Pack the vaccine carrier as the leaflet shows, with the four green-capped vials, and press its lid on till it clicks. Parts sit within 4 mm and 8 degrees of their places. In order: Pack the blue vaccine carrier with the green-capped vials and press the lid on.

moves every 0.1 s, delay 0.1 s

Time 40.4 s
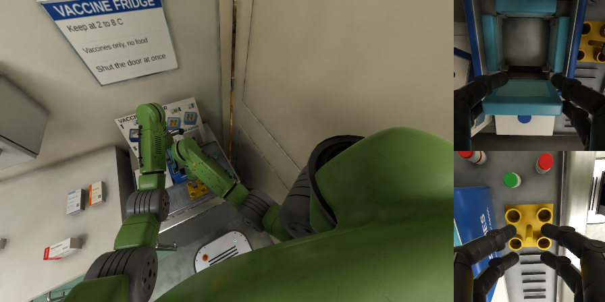C556 R465673324500600500541500409026t518479646i518521647m482521647r482479647e525621276 L434657350500600500544500410047t518531647i518468647m482438646r482546649e444616277

R499528500 L500529499
R500523500 L500531499
R501516499 L501530498
R501508498500500501500 L501524498
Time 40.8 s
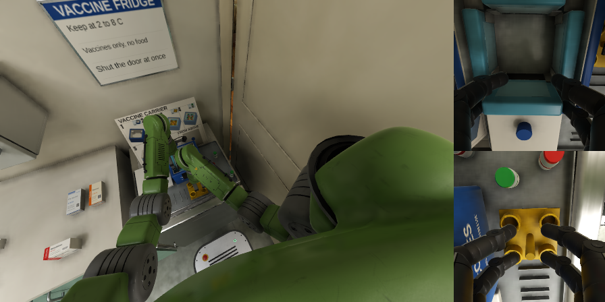C556 R465685324500600500541500409026t518479646i518521647m482521647r482479647e525626276 L434672350500600499543499410047t518531647i518468647m482438646r482546649e445622275

L501516498
L500507499
R500499499 L500502499
hold
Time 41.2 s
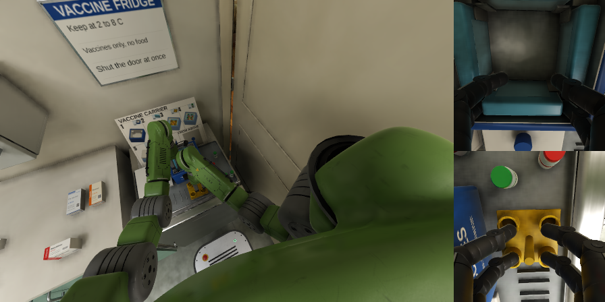C556 R465685324499600500541500409026t518479646i518521647m482521647r482479647e525627276 L434676350500600500544500410047t518531647i518468647m482438646r482546649e445623275

hold
Lm500495501r500505500
Lr500508500
Lr500510500
Lm500495500r500504499
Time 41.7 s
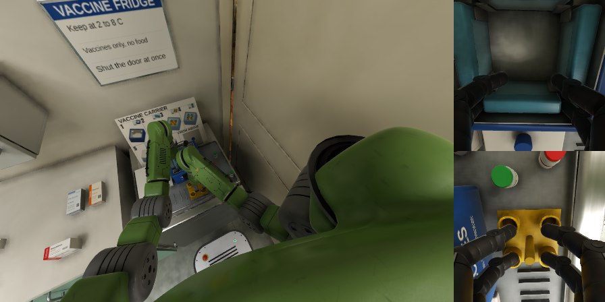C556 R465685324499600500541500409026t518479646i518521647m482521647r482479647e525627276 L434676350500600500543500410047t518531647i518468647m482435646r482549649e445623274

Lm500497500r500500498
Lm500499500r500501497
Lr500500497
Lr500499498
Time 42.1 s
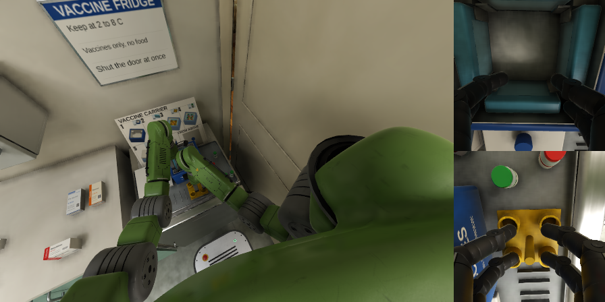C556 R465685324499600500541500409026t518479646i518521647m482521647r482479647e525627276 L434676350500600500543500410047t518531647i518468647m482431647r482551647e445623274

Lr500498500
Lr500498502
Lr500497504
Lr500495504
Rt500502500i500497500m500497500r500503500 L500498499r500499502
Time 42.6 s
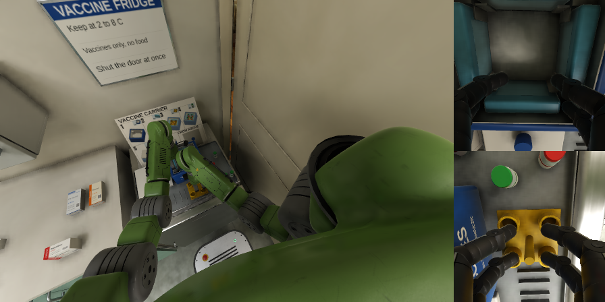C556 R465685324499600500541500409026t518479646i518521647m482521647r482479647e525627276 L434676350500600500543500410047t518531647i518468647m482431647r482548650e444623274

Rt500508500i500495500m500495500r500505500 L500489499r500502499
R500499499500500499500t500510500i500495500m500495500r500505500 L500479499500501500500r500506496
Rt500504500i500494500m500494500r500505500 L498475498500505500500r500504497
R500500499t500504500i500494500m500494500r500505500 L496477497500512500500r500502498
